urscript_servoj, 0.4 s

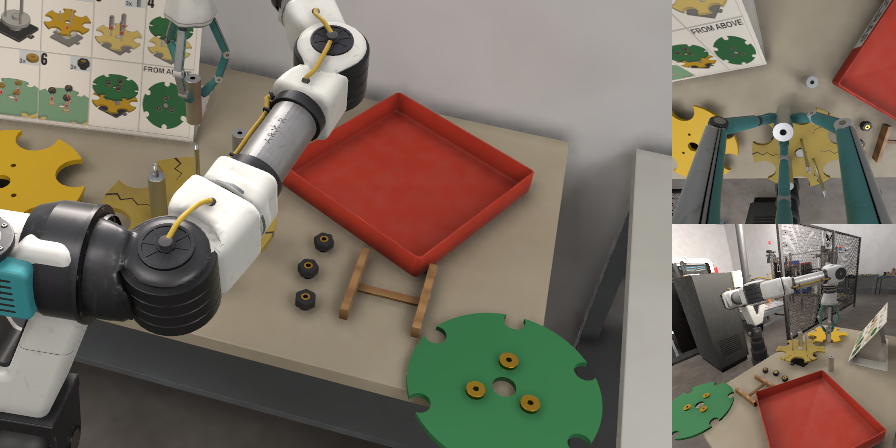R joints 104 23 -90 65 -83 98 -11, 645 -67 201, -2 0 -100, -61 -79 1, 21, tips 0 -18 198, 14 8 199, -14 8 199. Torso joints 298. Base. Camera -632 -439 1140, 73 6 -68, 14 -99 7
servoj([1.8193, 0.4048, -1.5786, 1.1276, -1.4471, 1.7019, -0.1834])
rq_move(224)
set_thumb([0.000, -0.018, 0.198])
set_index([0.014, 0.008, 0.199])
set_middle([-0.014, 0.008, 0.199])
set_torso([0.298])
set_base([0.000, 0.000, 0.0000])

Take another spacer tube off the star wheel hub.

servoj([1.6630, 0.3213, -1.6266, 0.9641, -1.5324, 1.5353, -0.2722])
rq_move(246)
set_thumb([0.000, -0.006, 0.194])
set_index([-0.002, -0.003, 0.192])
set_middle([0.003, -0.001, 0.192])
set_base([0.000, 0.000, 0.0001])
